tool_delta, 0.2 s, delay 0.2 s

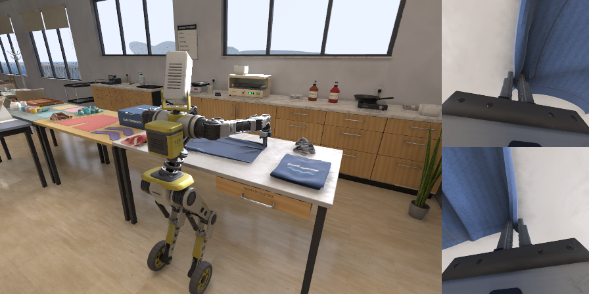R 334 604 1564, 9 98 15, 49 -18 86, 12. L -213 604 1878, 9 98 16, -49 18 -85, 12. Base. Camera 1448, 0 37 93, 100 -1 0

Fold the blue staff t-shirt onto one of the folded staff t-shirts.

R500500498500500500512 L500500498500500500512 B500500500
